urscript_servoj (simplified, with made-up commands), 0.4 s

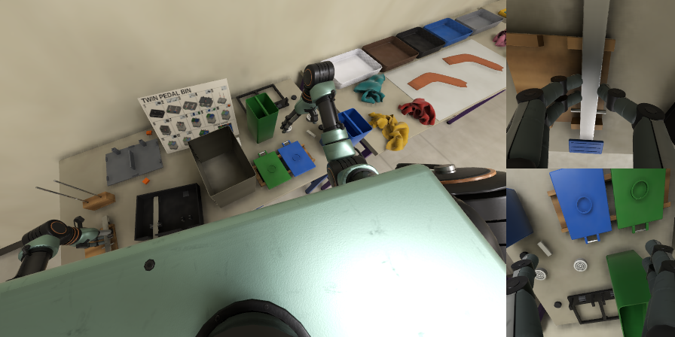R joints 23 18 92 18 -115 -89, 518 -341 242, 0 0 -100, 0 100 0, 126, tips 0 -75 146, 12 74 147, -12 74 147. L joints -9 47 63 53 -64 79, 317 596 31, 0 0 -100, 19 -98 0, 16, tips 0 16 145, 12 -17 146, -12 -17 146. Torso joints 852. Base. Camera 111 -15 831, 40 -12 -91, -27 -96 0
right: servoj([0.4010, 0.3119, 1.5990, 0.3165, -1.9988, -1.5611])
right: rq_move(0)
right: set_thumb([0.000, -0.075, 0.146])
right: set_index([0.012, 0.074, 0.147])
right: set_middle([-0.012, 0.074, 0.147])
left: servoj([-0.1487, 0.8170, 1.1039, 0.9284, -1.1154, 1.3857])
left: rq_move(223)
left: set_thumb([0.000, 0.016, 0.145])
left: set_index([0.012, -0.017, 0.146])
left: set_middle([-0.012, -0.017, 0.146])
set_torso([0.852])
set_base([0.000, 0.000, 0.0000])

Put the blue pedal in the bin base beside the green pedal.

right: servoj([0.3997, 0.3130, 1.6005, 0.3179, -1.9985, -1.5605])
left: servoj([-0.2153, 0.8856, 1.2056, 0.9839, -1.1334, 1.4496])
left: rq_move(252)
left: set_thumb([0.000, -0.005, 0.135])
left: set_index([0.012, 0.001, 0.139])
left: set_middle([-0.012, 0.001, 0.139])
set_base([0.000, 0.000, 0.0001])
